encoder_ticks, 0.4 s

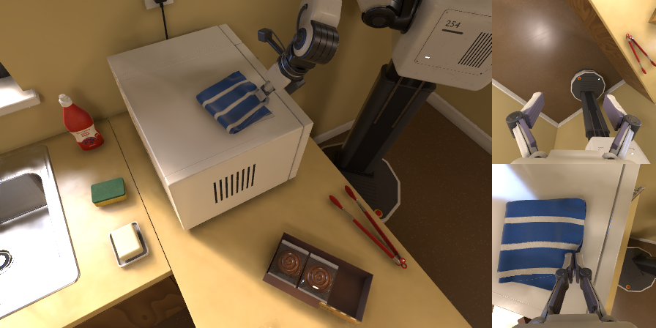R joints 156 30 105 -61 -70 141, 463 -510 300, -17 -44 -88, -88 47 -7, 3. L joints 155 0 86 0 -69 0, 563 248 400, 0 0 -100, 0 -100 0, 96. Torso joints 774. Camera 1034 -419 844, -54 -12 -84, -27 96 4
3820,2391,3238,1356,1247,3650,3,3810,2048,3025,2048,1264,2048,96,774

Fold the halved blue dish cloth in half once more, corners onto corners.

3819,2387,3218,1366,1240,3632,3,3811,2049,3025,2048,1263,2048,96,774
